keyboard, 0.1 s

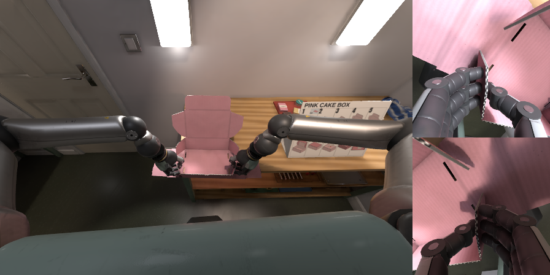R 145 619 273, -25 97 7, 87 25 -43, 0, tips 0 -10 144, 23 5 145, 0 5 146, -23 5 147. L -140 620 269, 24 97 8, 85 -25 46, 0, tips 0 10 144, 23 -5 145, 0 -5 146, -23 -5 147. Base. Head -4 54. Camera 1501, 0 81 59, 100 0 0

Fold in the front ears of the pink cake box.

R> a2 w2 q4 L> d2 w2 e4 index 0 -1 1
